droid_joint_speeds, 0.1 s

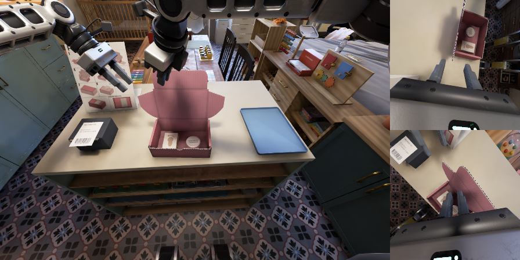R joints 111 10 -99 86 94 -65 15, 501 77 269, 36 29 -89, 86 -47 20, 12. L joints 100 39 -104 56 134 -85 -77, 555 218 222, -9 -54 -84, -100 5 8, 45. Torso joints 447. Base. Camera 118 -3 477, 66 -2 -75, -3 -100 0

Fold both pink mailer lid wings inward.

[-0.15, -0.13, 0.30, -0.52, 0.28, -0.03, -1.66, 1.00, -0.07, 0.00, -0.01, 0.07, -0.02, 0.11, 0.02, 0.59, 0.005, 0.000, 0.000, 0.00]
